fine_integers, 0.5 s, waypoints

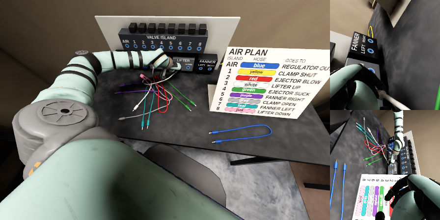R 363 -271 292, 33 -9 -94, 25 97 0, 13, tips 14 22 90, 14 58 91, 5 36 62. L 589 269 41, 29 23 -93, -71 70 -5, 0, tips 14 -31 90, 15 -48 92, 5 -37 62. Base. Head 30 56. Camera 100 36 535, 40 28 -87, 50 -87 -5
36273,-27078,29191,3492,27691,-623,1299,1380,2153,9023,1414,5776,9143,506,3649,6236,58852,26921,4113,-10782,25556,1419,0,1445,-3112,9032,1528,-4766,9204,525,-3681,6201,0,0,0,5220,9772

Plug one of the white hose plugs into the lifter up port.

36277,-27064,29185,3491,27689,-627,1281,1409,2198,8975,1365,5771,9146,553,3636,6199,58919,26584,3957,-13803,24909,837,0,1544,-3441,8861,1440,-4639,9131,513,-3663,6262,-2,3,-3,5218,9772
